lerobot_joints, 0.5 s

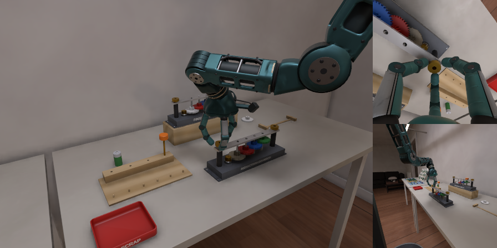R joints -39 16 79 -37 -111 -70, 396 177 910, 0 0 -100, -19 98 0, 31, tips 0 -24 153, 21 12 152, -21 12 153. Torso joints 840. Base. Camera -151 546 1257, 83 -39 -40, -44 -90 -3
{"j1.pos": -39.2, "j2.pos": 15.8, "j3.pos": 78.6, "j4.pos": -37.4, "j5.pos": -111.1, "j6.pos": -70.5, "grip.pos": 21, "thumb_x.pos": 0.0, "thumb_y.pos": -23.8, "thumb_z.pos": 152.6, "index_x.pos": 21.1, "index_y.pos": 12.2, "index_z.pos": 152.4, "middle_x.pos": -20.8, "middle_y.pos": 12.0, "middle_z.pos": 152.6, "t1.pos": 840.2, "forward.pos": 0.0, "left.pos": 0.0, "turn_left.pos": 0.0}

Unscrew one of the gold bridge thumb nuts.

{"j1.pos": -39.3, "j2.pos": 15.6, "j3.pos": 78.9, "j4.pos": -37.5, "j5.pos": -110.9, "j6.pos": -71.0, "grip.pos": 4, "thumb_x.pos": 0.0, "thumb_y.pos": -3.3, "thumb_z.pos": 144.0, "index_x.pos": -2.1, "index_y.pos": -1.1, "index_z.pos": 139.9, "middle_x.pos": 3.1, "middle_y.pos": -1.5, "middle_z.pos": 139.4, "t1.pos": 840.2, "forward.pos": 0.0, "left.pos": 0.0, "turn_left.pos": 0.0}
